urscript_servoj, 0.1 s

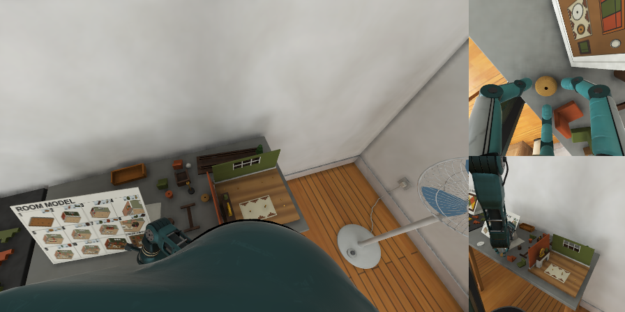R joints -69 3 78 41 -79 90, 128 321 31, 0 0 -100, 88 -48 0, 56, tips 0 -37 152, 32 18 152, -31 18 152. Torso joints 839. Base. Camera 99 17 922, 54 13 -83, 24 -97 0
servoj([-1.2026, 0.0556, 1.3655, 0.7080, -1.3719, 1.5780])
rq_move(158)
set_thumb([0.000, -0.037, 0.152])
set_index([0.032, 0.018, 0.152])
set_middle([-0.031, 0.018, 0.152])
set_torso([0.839])
set_base([0.000, 0.000, 0.0000])

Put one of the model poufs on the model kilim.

servoj([-1.2028, 0.0594, 1.3407, 0.7104, -1.3567, 1.5639])
rq_move(156)
set_index([0.032, 0.019, 0.152])
set_base([0.000, 0.000, 0.0004])
